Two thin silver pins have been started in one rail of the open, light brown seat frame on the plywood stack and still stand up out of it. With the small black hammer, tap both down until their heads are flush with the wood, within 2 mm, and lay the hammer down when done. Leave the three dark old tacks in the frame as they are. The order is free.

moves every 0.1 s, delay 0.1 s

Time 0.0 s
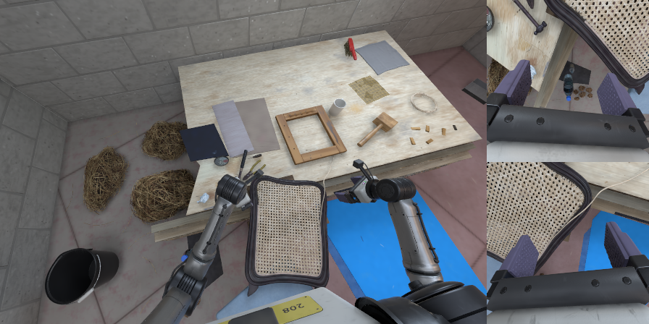C568 R606676292473593524577506564094e623638200 L501676286516598512547503412094e459658212

hold
B505500500
B516500500
B532500500
B546500500
B556500500
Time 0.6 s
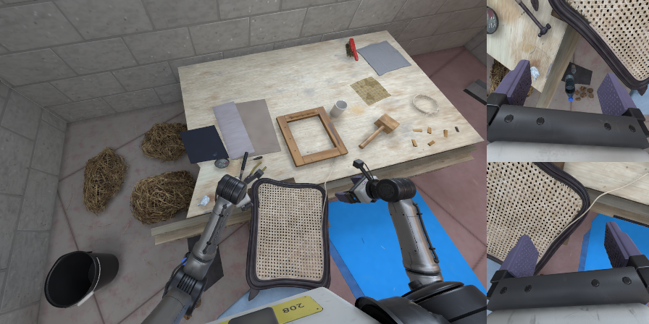C568 R606676291473594523577506563094e623638201 L501676286516598511547503412094e459658212

B559500500
B557500500
B549500500
B536500500
B519500500
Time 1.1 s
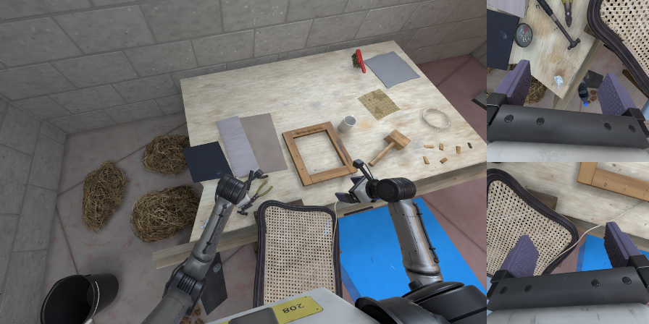C568 R606676292473593524577506564094e624638198 L501676287516598512547503412094e460658209

hold
hold
hold
hold
hold
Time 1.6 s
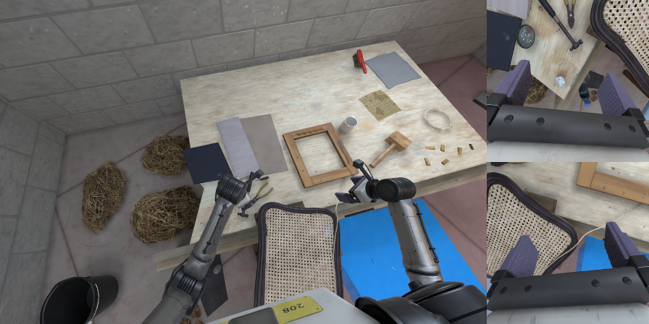C568 R606676292473594523577506564094e623638200 L501676286516598512547503412094e459658212

hold
hold
hold
hold
hold
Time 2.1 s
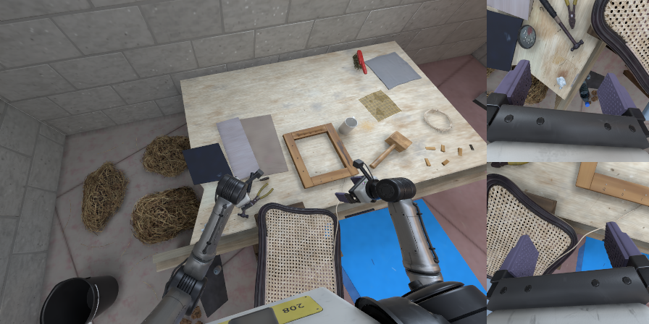C568 R606676292473593524577506564094e623638200 L501676286516598512547503412094e459658212

R494495504505499500460 L501502501505502501460
R489490509510498499460 L502504502511505502460
R484487512514497499460 L502505503514506503460
R481486513516496499460 L502505504516507504460
R480485514517496499464 L503505505517507504460
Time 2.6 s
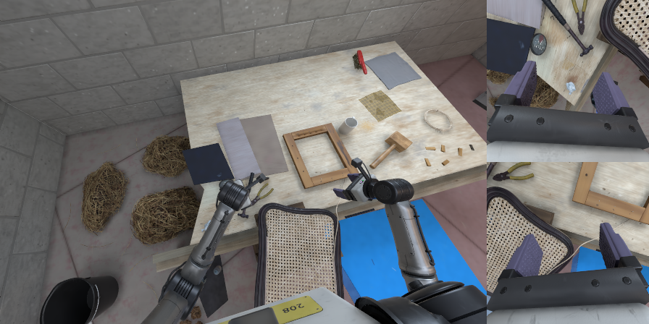C568 R601672296473589536575495566076e621640199 L502678288514596526540518410075e456659209

R481484515518496499500 L504505505518508504460e483502490
R481484515518496499500 L504505505518508504500e482501490
R480483515518496499500 L503505505518508504500e483501489
R480483515518496499500 L503505504518508503500e485501488
R480483514518496499500 L504505504518507503500e486501489
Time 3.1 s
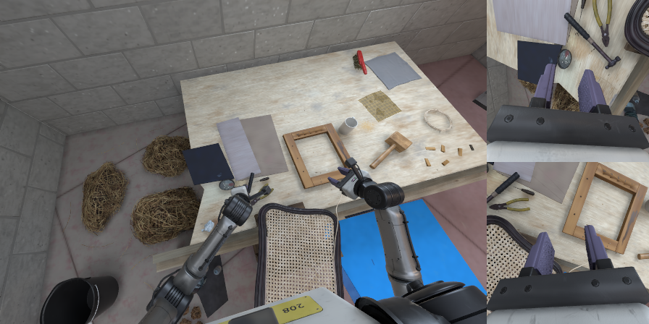C568 R591663304471574561569472566045e614644196 L503681290513584553525549417031e448659204

R481483514518497499500 L504504504518507504500
R480483514517497500500 L504504503517510506500
R480482514517496499500 L503503502514522518500
R479482514518496499500 L501501501511533531500e467491529
R479482514518496499500 L499499502510538539500
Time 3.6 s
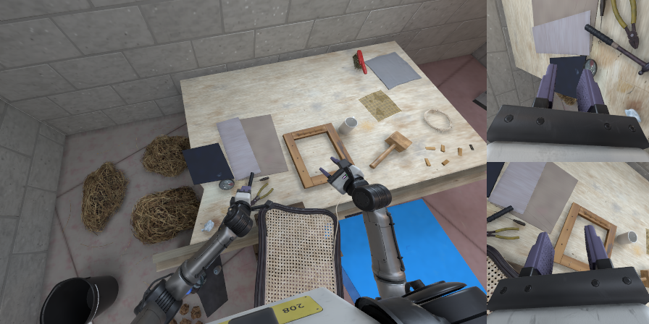C568 R581654311468552579564451559045e606648196 L505683291516568571492573432031e440659201

R479482514518496499500 L498500502509539541500e467483543
R480482513518496499500 L500500500509540541500
R482483511518495496500 L500500500509539541500e475478543
R489489507519491479500 L500500500508539541500
R496496503520487461500e538483508 L500500501508539541500
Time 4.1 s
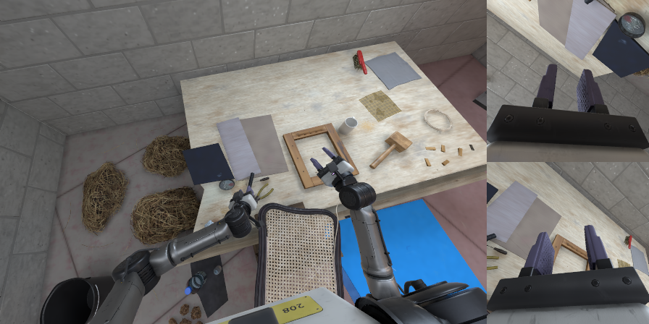C568 R570646317463527589556430544045e603650198 L505683291516568572411542480031e424650222

R501500500521485451500e545478510 L501500500509540540500
R502500499521485449500 L501500500509539540500
R500500500522485449500 L500500500509539541500e495469542
R499500500521486449500 L500499501509539541500
R500500501521486449500e529479514 L500500501508539541500e503465541
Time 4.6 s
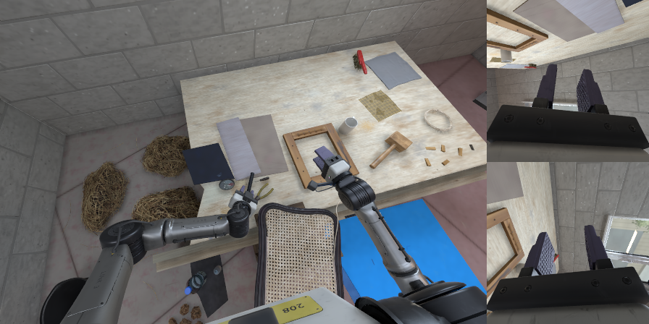C568 R570645318462525589468406513045e621641203 L505683291517568572418469548031e419636244

R500500500521485449500 L501500500508539541500
R501500500521485449500 L501500500509539540500e511462538
R500500500522485449500 L501500500509540540500
R500501500521486450500 L499500500509539541500
R500501500521486449500 L499500500509539541500e517472524
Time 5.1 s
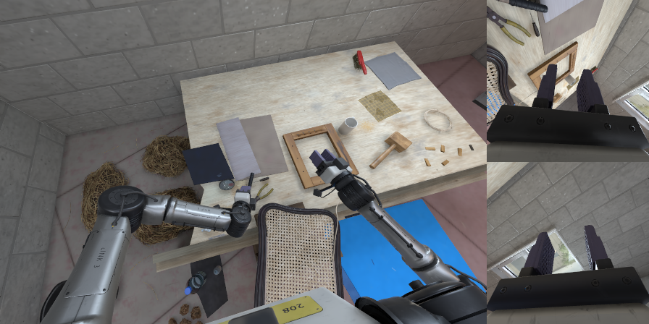C568 R570645318462525589409473469045e635630211 L505683292517568571506427568031e423618264

R500500500521486449500 L501500500509539541500e510485513
R500499500521485449500 L501500500509539541500e504496504
R500500500521485450500 L500500499509539541500e501500500
R500500500521485450500 L500500500509539541500e500499500
R500500500522486450500 L500500500509539541500e500501499
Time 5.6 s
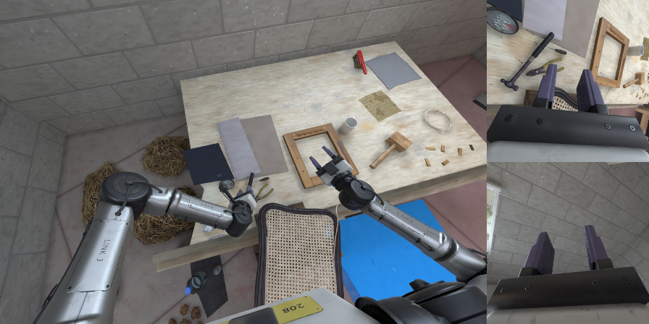C568 R570645318462525589440567456045e645617221 L505682292516569571588458521031e428610270

R500500500522486449500 L500500500508537538500e501498502
R500500500521486449500 L499500500505524524500
R500500500520486453500 L500500500502509509500e501498501
R500500500513491470500
R500501500505497488500 L500501499500500500500
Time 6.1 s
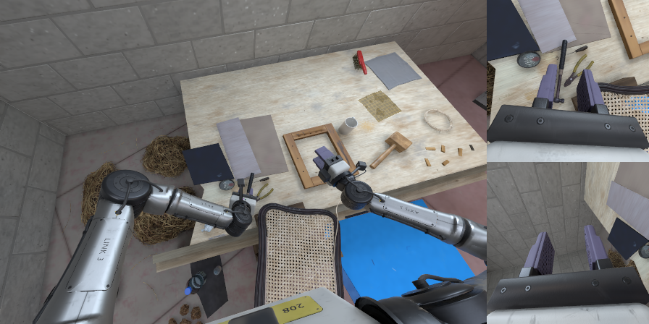C568 R570645318462525589526595485045e651604235 L505682292516569570598500478031e428609271

R499500499500500498500
hold
hold
hold
hold
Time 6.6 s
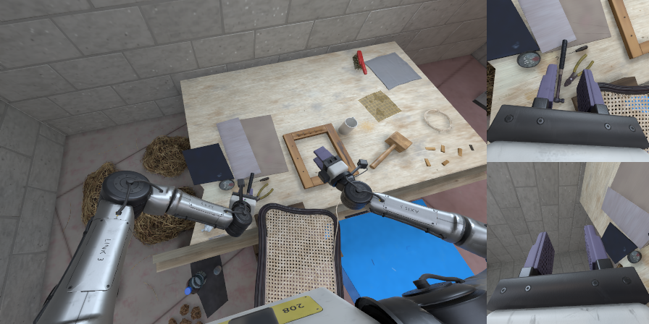C568 R570645317462525589530594486045e651602237 L505683292516569570598500478031e428609271

R500502500 L500501500
R500505500e500504501 L500504500e500505500
R500510500e501509501 L500510500e500511500
R500515500e501515501 L500516500e500517500
R500520500e500520500 L500520500e500520500
R500525500e499524499 L500524500e501524499
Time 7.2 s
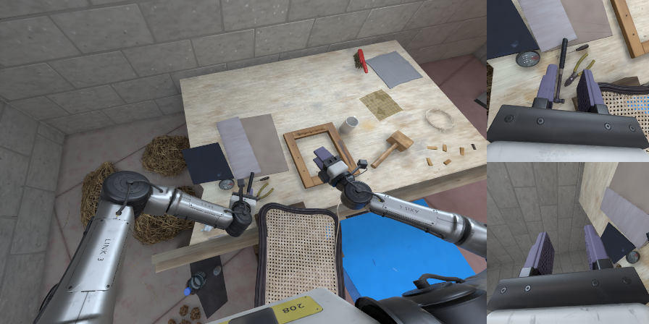C568 R570645317462525589530594486045e651602237 L505683292516569570598500478031e428609271

R500527500e498526498 L500527500e501525498
R500523500e499523499 L500523500e501523499
R500520500e500520500 L500520499e500520500
R501520500e500520500 L500520500e500520500
R501520500e500520500 L500521500e500521500
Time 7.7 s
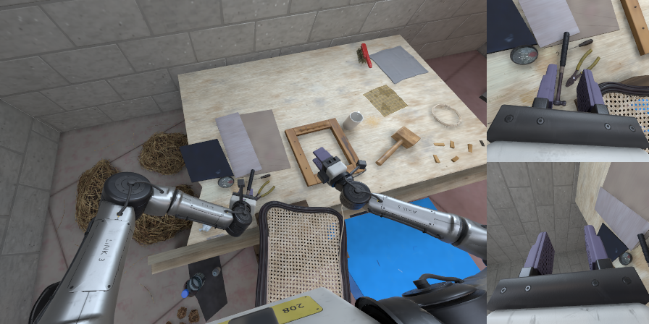C568 R570647317462525589530594486045e651604236 L505684292516569570598500478031e428610270

R500521500e500521500 L500521500e500521500
R500520500e500520500 L500519500e500520501
R500521500e500522500 L500521500e500521500
R500522500e500522500 L500522500e501522500
R500521500e500521501 L500521500e500522500
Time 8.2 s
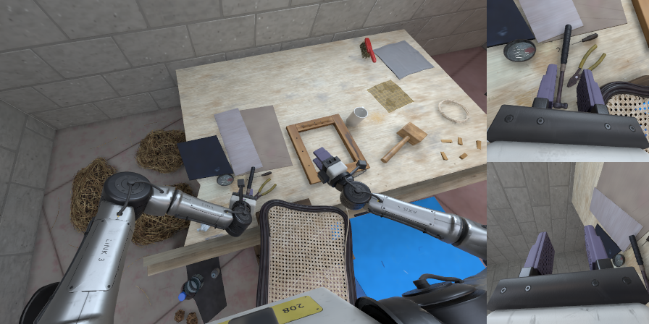C568 R570647317462525589530594486045e651604236 L505684292516569570598500478031e428610270

R500521500e500521501 L500521500e500521500
R500521500e500521500 L500521500e500522500
R500521500e500522500 L500521500e501522500
R500522500e500522500 L500522500e500522500
R500522500e500522500 L500522500e501522500
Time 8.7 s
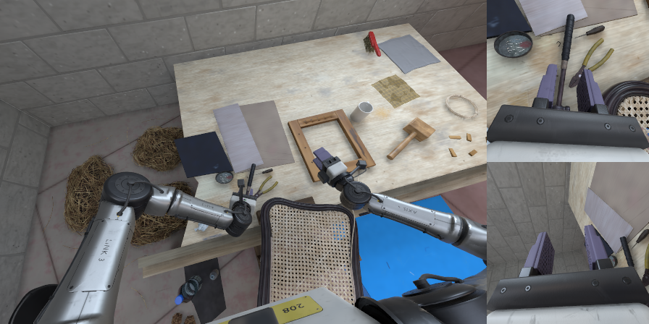C568 R570647317462525589530594486045e651604236 L505684292516569570598500478031e428610270

R500522500e500522500 L500522500e501522500
R500522500e500522500 L500522500e500522500
R500521500e500521500 L500521500e500522500
R500518500e501519501 L500518500e500520501
R500513500e502514503 L500513500e499516502
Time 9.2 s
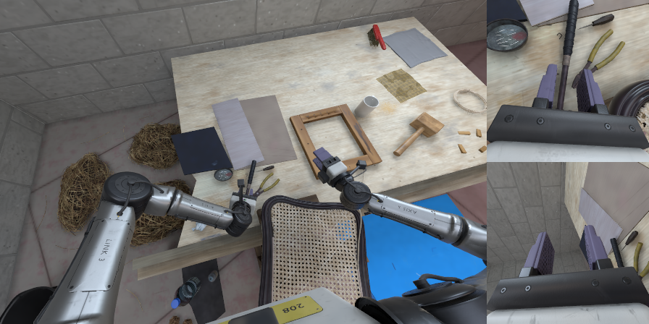C568 R570647318462525589530594486045e651604236 L505684292516569570598500478031e428610270

R500508500e501508503 L500508500
hold
hold
L500501500
hold
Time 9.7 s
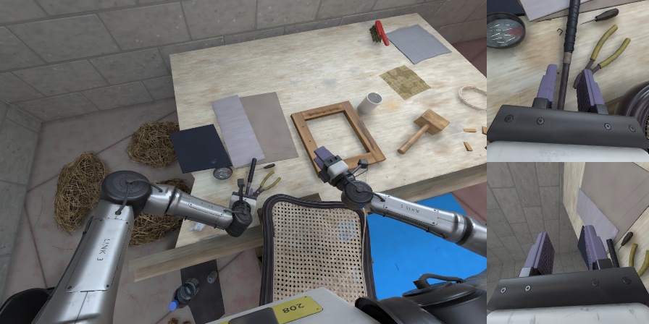C568 R570645318462525589530594486045e651602237 L505682292516569570598500478031e428609271

hold
L502511506500500500495e502509496
L503523512e502522488
L503531513e505526486
L502533509500499500500e508521489
L501529504
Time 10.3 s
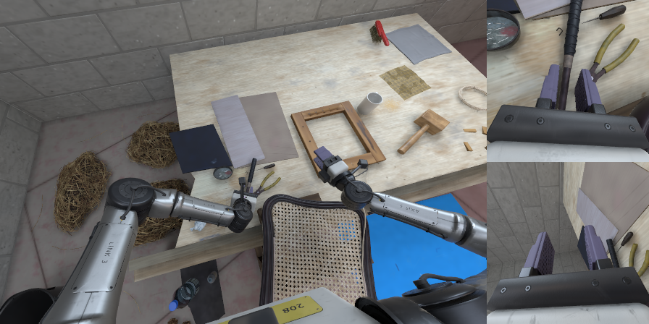C568 R570645317462525589530594486045e651602237 L506690296516569570598500478026e429615267

L501522501500500500500
L500512500
hold
hold
L499500500500500500474
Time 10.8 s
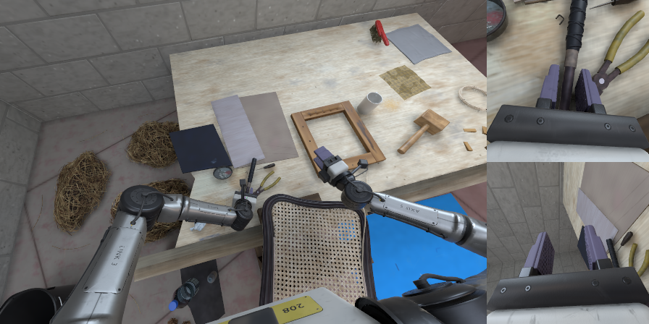C568 R570645317462525589530594486045e651602237 L506699297515569571598500479026e432621265

hold
L500500500
hold
hold
hold
hold
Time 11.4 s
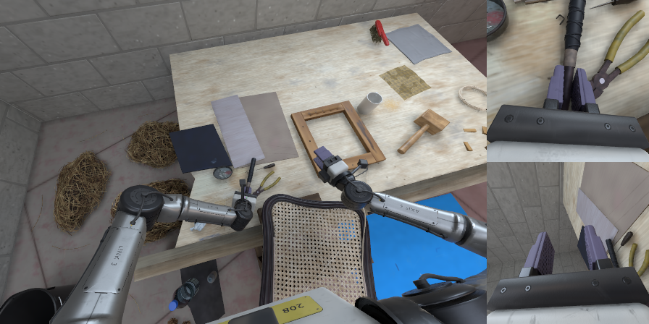C568 R570645317462525589530594486045e651602237 L506699297515569571598500479015e432621265

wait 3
L500485501
L500469501
L501455502
L501451503502501502500
L502450505506503506500
